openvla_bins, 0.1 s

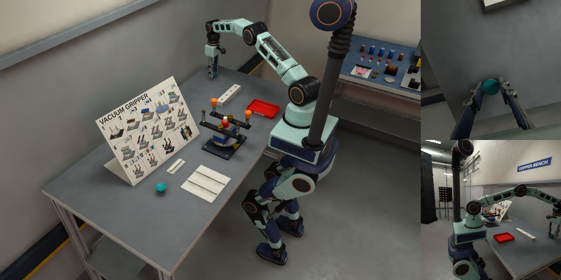R 17 -403 1953, 0 75 66, -54 55 -63, 39. Base. Camera 1857, 0 -76 -65

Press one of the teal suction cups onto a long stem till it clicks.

128 123 119 128 128 128 54 128 128 128
